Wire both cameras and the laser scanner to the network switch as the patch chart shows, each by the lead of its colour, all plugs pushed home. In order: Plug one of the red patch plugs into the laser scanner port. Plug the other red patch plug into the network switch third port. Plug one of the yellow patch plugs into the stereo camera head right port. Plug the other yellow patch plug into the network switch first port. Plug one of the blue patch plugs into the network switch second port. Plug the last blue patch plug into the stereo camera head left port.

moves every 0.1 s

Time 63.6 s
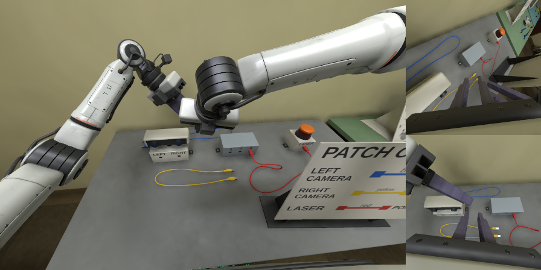C547 R507581332490584553599515496026e583507297 L499583342560580495572443460027e425564289 E496546

R535507509499498512500 L507536484511513508500e500519492
R533505510499498512500 L508533484511513508500e500515493
R531503510499498513500 L509532484511513507500e500514493
R529502510499498513500 L511531484511513507500
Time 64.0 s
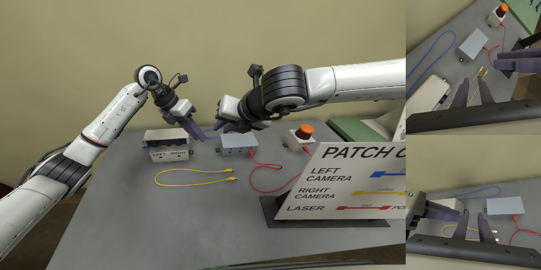C547 R521583336471581551594534499026e610516287 L503598335550587499567460438027e425572286 E496546

R526501510498498512500 L513528484511513508500
R524499511498498512500e531514471 L516525484510513508500
R521497511497498511500e525511474 L518523484510513507500
R518495511497497511500 L521522484511513507500
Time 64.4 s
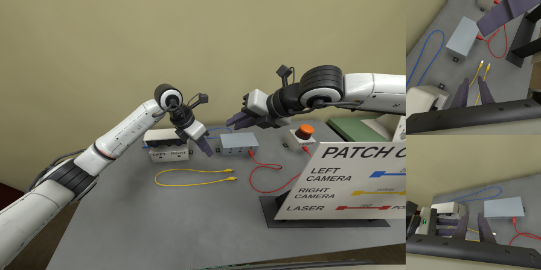C547 R531582341455576547586550500026e625524274 L510609328540592505556480420027e427576284 E496546

R515493512496496510500 L524520484511513507500
R513491512496496509500 L526517485510513508500
R509488512495496508500 L529514485510513508500
R505486512494495506500 L533512484510513507500
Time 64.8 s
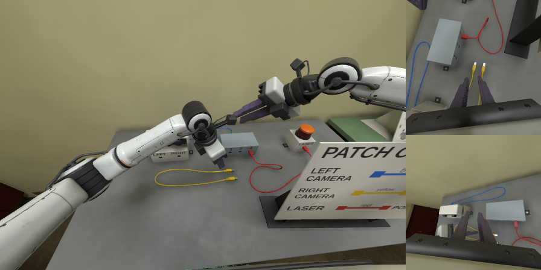C547 R536578347443573538579562501026e630527269 L523617321530595513540500408027e435577285 E496546

R499484512494494504500 L538510484510513507500
R493482512493494502500 L541509485510513508500
R490482509493494500500 L537509488508511507500e537497500
R489485507495495498500 L529509491506507504500
